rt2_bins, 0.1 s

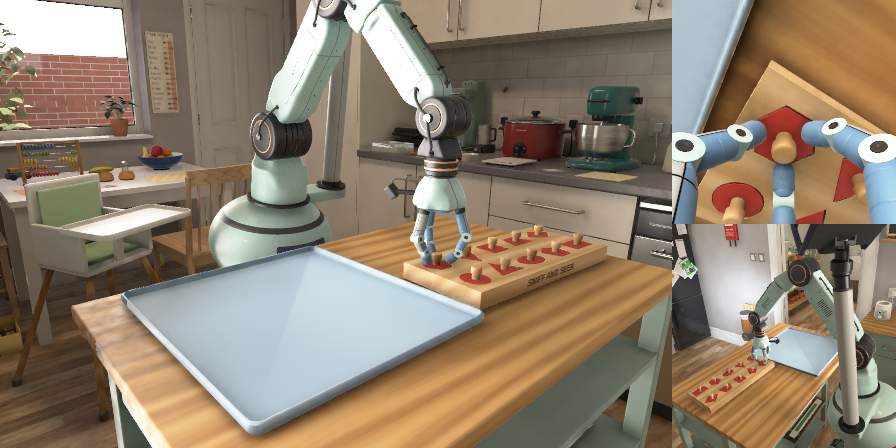R 467 31 934, 0 0 -100, -1 100 0, 33, tips 0 -24 146, 21 12 146, -21 12 146. Base. Camera 1022 -637 1224, -76 59 -26, 61 79 0

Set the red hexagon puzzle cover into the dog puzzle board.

0 128 128 132 128 128 128 196 128 128 128 128 128 128 128 128 128 128 128 128
